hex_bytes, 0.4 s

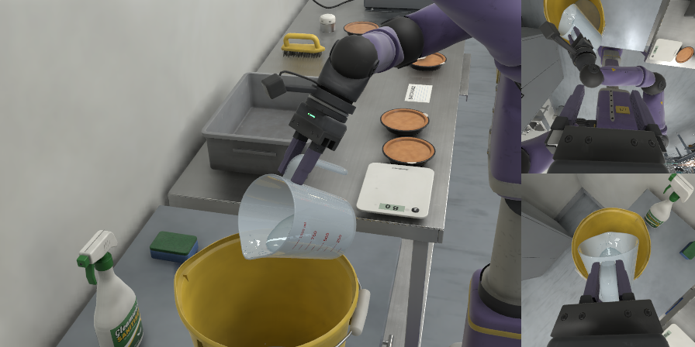R 16 497 776, -51 79 -33, -54 0 84, 22. L 81 240 883, 0 100 0, 29 0 96, 68. Camera 942, -3 54 84, 100 6 0

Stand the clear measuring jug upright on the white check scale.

7A47F974E7FA9A37FEFEE800800800800800800000
